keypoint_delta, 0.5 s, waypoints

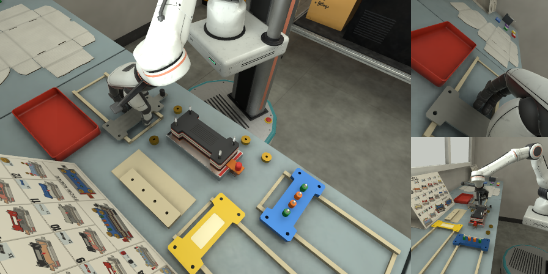R -188 538 461, 0 100 5, -75 -4 66, 61, tips 21 25 176, 33 108 178, 9 108 178, -15 58 86, -31 57 79. Base. Camera 561, 2 82 58, 100 -2 0

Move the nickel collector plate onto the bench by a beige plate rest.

R501487500502501497495501503t501496501i500500500m500500500r501498507l501499505 B500500500
